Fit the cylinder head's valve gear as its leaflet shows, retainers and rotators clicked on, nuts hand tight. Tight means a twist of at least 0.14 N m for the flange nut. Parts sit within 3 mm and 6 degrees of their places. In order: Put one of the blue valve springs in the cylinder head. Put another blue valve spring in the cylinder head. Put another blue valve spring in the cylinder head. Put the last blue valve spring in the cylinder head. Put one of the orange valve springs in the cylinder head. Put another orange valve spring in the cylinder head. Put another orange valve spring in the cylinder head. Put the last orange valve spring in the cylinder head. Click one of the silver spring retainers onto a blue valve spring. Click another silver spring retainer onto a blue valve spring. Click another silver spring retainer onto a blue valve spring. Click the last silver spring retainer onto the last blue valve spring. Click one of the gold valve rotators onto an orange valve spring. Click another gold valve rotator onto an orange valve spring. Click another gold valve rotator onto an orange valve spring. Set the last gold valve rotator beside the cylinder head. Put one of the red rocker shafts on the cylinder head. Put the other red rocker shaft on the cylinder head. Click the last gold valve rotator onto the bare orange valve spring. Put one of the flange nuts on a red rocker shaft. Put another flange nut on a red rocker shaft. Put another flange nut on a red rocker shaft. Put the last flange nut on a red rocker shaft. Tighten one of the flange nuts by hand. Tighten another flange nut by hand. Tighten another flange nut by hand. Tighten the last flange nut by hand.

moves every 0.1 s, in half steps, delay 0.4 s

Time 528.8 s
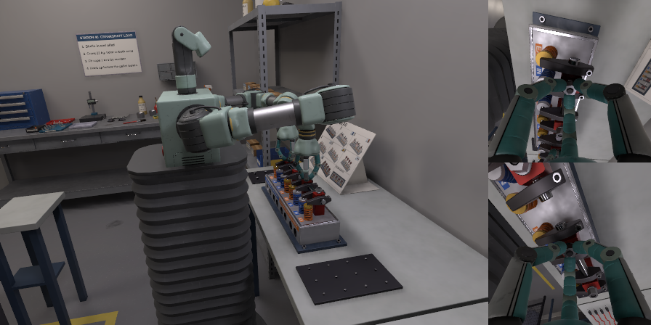C520 R549611514500600501555501416012t500486646i512506646m488507645e552535445 L540611569499600500579501561012t500515646i512493645m488493646e506552630

R497494497500634500500 L497494497499630498500
R497494497500634500500 L499494496500628500500
R496496498500634500500 L499494496500628500500
R496496498499632498500 L499496496500628500500
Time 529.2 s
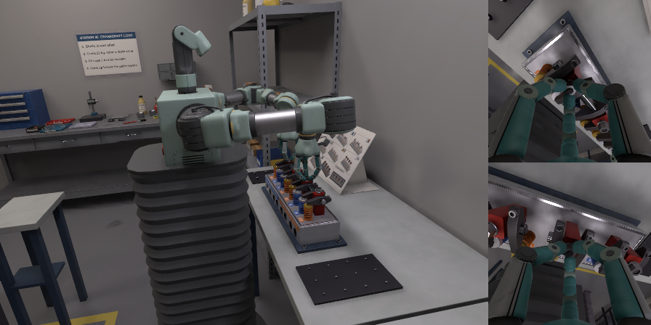C520 R549611513500600500476500403012t500486646i512506646m488508645e552542444 L540611569499600501599501485012t500514645i511493645m488492645e506546630

R496494498499632498500 L497494497500630500500
R496496498500632500500 L497494497500630500500
R496496498502634499500m515489490 L497496497499628498500
R497496497502634499500 L497494497499628498500
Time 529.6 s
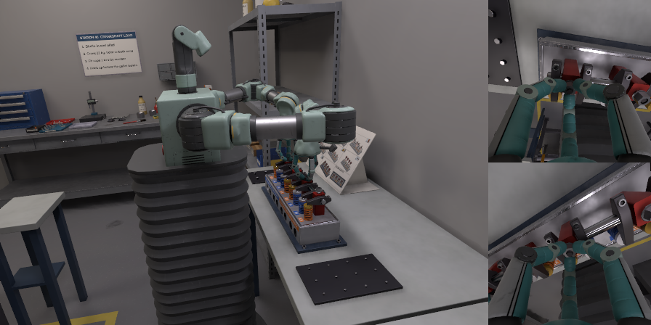C520 R549611513500600500412500452012t500486646i512506646m488508645e552548443 L540611569500600501559501419012t500514645i511493645m488492646e507540629

R497494497500634500500 L497494497500628500500
R497494497500632500500 L497496497500630500500
R497496497500632500500 L497496497500628500500
R497496497500632500500e495546509 L497496497500628500500
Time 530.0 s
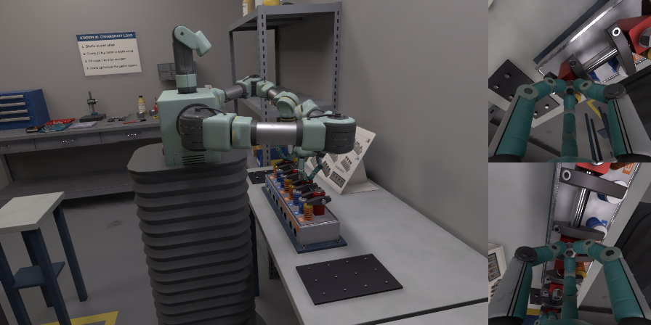C520 R549611513500600499405501532012t500486646i512506646m488507645e552554443 L540611568500600500483500402012t500514645i511493645m488492646e507536629

R499496498500634500500 L496494495500628500500
R499496498500634500500 L497496497500630500500
R497494497500626500500 L497496497500622500500
R497494497500586500500 L497496497500584500500
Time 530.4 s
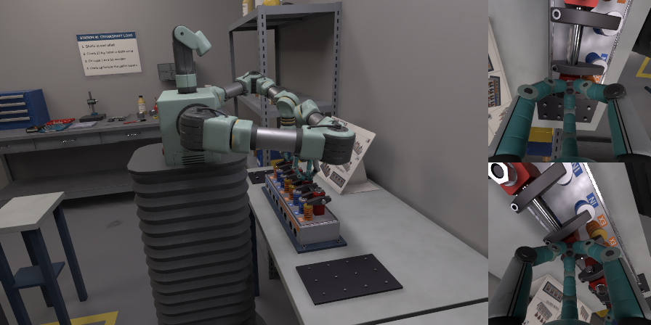C520 R549611514500600499459501591012t500486646i512507646m488507645e551562444 L540611568501600500417500444012t500514645i511493645m488493646e507531627

R497496497500542500500 L497496497500542500500
hold
hold
Ri484490489
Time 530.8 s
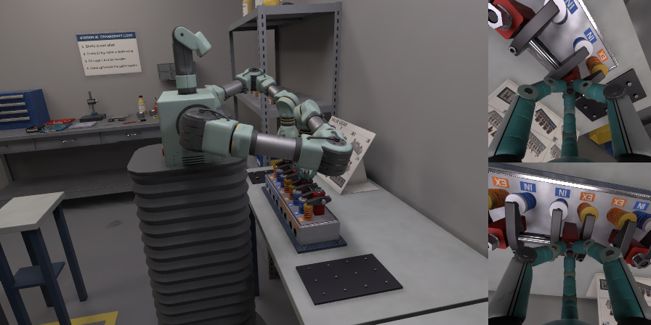C520 R549611514499600500537501593012t500486646i512507646m488507645e550569446 L540611569500600499402501517012t500514645i511493645m488493646e507528626

hold
hold
R497494497
R497492497
hold
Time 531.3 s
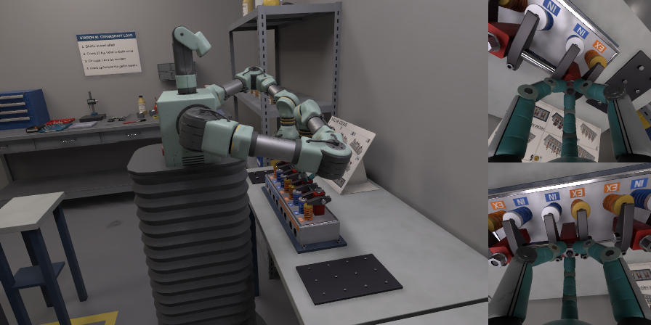C520 R549611514499600500546501589012t500486646i512506646m488507645e550569446 L540611569500600499404500527012t500514645i511493645m488493646e507528626

hold
R497494497502456499500t500507497i492495496m508494496 L497494497502454499500t500494497i492505495m509505495
R497494497502410499500t500501500i499500500m501500500 L497494497502408499500t500499500i499500500m501500500
R499494496500376500500t500499500i502501500m499501500 L497494497500372500500t500501500i501499500m498500500
R499494496500368500500t500497499i503500499m498502499 L496496498500366500500t500502500i502498500m497500500
R499496498500368500500t500496499i503500499m498502499 L497498500500366500500t500504499i503497499m497499499
R497496500500368500500t500493500i505502500m495504500 L497498500500366500500t500505500i505496501m495498500
R497498500500368500500i506503501m494504501e504462499 L497498500500366500500t500505501i506496501m494498500
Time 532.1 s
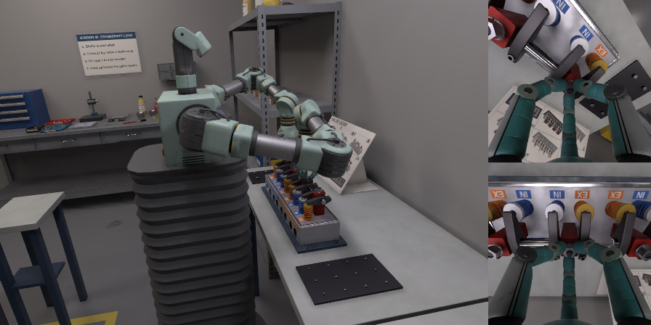C520 R549610514499600500515500599014t500485646i513508647m486507646e551565445 L540611568501600500400501494014t500515646i512493645m487491646e507530627

R499496498500368500500t500496501i504503501m496503501 L497496500500364500500i504498501m496498500
R497498497500368500500 L497498500500364500500t500502501i503499501
R499496498500368500500 L499496498500364500500
R499498498500368500500 L497498497502366499500t500501500m500500501
